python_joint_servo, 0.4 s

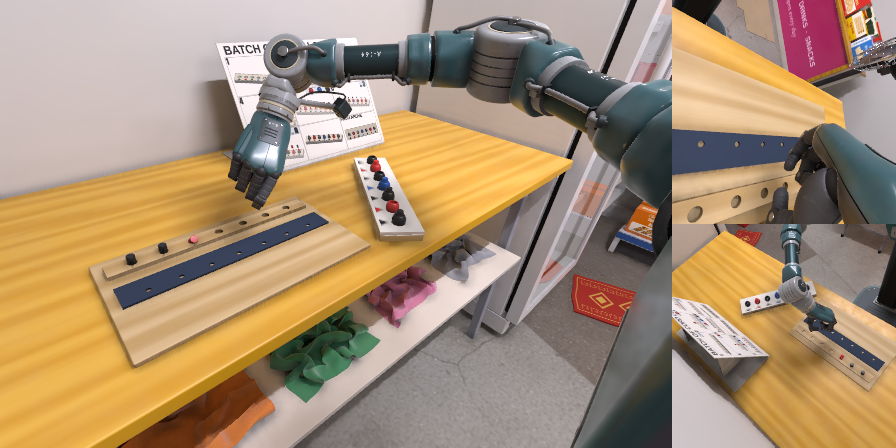R joints 100 32 -104 72 -46 73 68, 605 -55 68, 34 16 -93, -71 69 -14, 11, tips 17 29 106, 18 65 108, 6 44 74, -10 41 66, -21 40 59. Torso joints 530. Base. Camera 138 249 367, 57 -62 -53, -71 -70 4
arm.servo_j([1.747, 0.553, -1.816, 1.250, -0.810, 1.272, 1.185])
arm.gripper.move(0.011)
arm.move_thumb(0.017, 0.029, 0.106)
arm.move_index(0.018, 0.065, 0.108)
arm.move_middle(0.006, 0.044, 0.074)
arm.move_ring(-0.010, 0.041, 0.066)
arm.move_little(-0.021, 0.040, 0.059)
torso.move(0.530)
base.move(0.000, 0.000, 0.000)

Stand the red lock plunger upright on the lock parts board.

arm.servo_j([1.762, 0.562, -1.842, 1.374, -0.848, 0.985, 1.495])
arm.move_ring(-0.010, 0.041, 0.065)
arm.move_little(-0.022, 0.040, 0.059)
